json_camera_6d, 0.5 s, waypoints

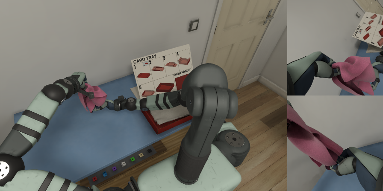R -260 70 951, -75 49 -44, -66 -53 53, 0, tips 13 37 102, 18 46 104, 3 49 104, -11 46 102. L -255 -40 833, 0 39 92, -1 92 -39, 0, tips 12 -32 106, 17 -44 106, 3 -42 106, -11 -38 102. Base. Camera 911, 0 -71 -71
{"right": {"position": [-0.260, 0.070, 0.951], "rotation": [-0.022, -0.691, -0.723, -0.660, -0.533, 0.529], "gripper": 0.000, "thumb": [0.013, 0.037, 0.102], "index": [0.018, 0.046, 0.104], "middle": [0.003, 0.049, 0.104], "ring": [-0.011, 0.046, 0.102]}, "left": {"position": [-0.255, -0.040, 0.833], "rotation": [1.000, 0.009, -0.004, -0.010, 0.921, -0.389], "gripper": 0.000, "thumb": [0.012, -0.032, 0.106], "index": [0.017, -0.044, 0.106], "middle": [0.003, -0.042, 0.106], "ring": [-0.011, -0.038, 0.102]}, "base": [0.000, 0.000, 0.000]}

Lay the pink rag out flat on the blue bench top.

{"right": {"position": [-0.260, 0.070, 0.951], "rotation": [-0.022, -0.691, -0.723, -0.660, -0.533, 0.529], "gripper": 0.004, "thumb": [0.013, 0.030, 0.104], "index": [0.018, 0.049, 0.105], "middle": [0.003, 0.042, 0.105], "ring": [-0.011, 0.041, 0.102]}, "left": {"position": [-0.255, -0.040, 0.833], "rotation": [1.000, 0.009, -0.004, -0.010, 0.921, -0.390], "gripper": 0.000, "thumb": [0.015, -0.057, 0.095], "index": [0.016, -0.028, 0.099], "middle": [0.004, -0.035, 0.102], "ring": [-0.010, -0.039, 0.102]}, "base": [0.000, 0.000, 0.000]}
